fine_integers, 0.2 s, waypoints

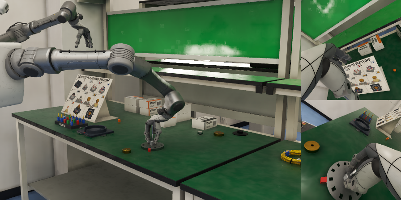R 443 -620 32, -10 3 -99, 26 97 0, 15, tips 16 33 134, 25 64 135, 6 66 135, -11 44 65. L 674 -29 478, 0 0 -100, -100 0 0, 104, tips 9 10 133, 25 -112 135, 6 -113 135, -11 -113 131. Base. Camera -944 -1372 515, 86 47 -18, 48 -88 0
44260,-62038,3174,-3989,-30129,-211,1540,1571,3319,13398,2538,6382,13501,591,6577,13518,-1073,4357,6453,67393,-2899,47834,-22224,22205,46,10370,877,990,13309,2491,-11247,13484,649,-11254,13532,-1137,-11315,13132,0,0,0

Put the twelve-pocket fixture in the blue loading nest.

44326,-62076,3701,-4009,-30125,-209,35,1671,5519,12598,2338,5282,13101,591,5477,13018,-1073,4457,6153,67399,-2888,47832,-22225,22205,22,10370,877,990,13309,2491,-11247,13484,649,-11254,13532,-1137,-11315,13132,1,0,0
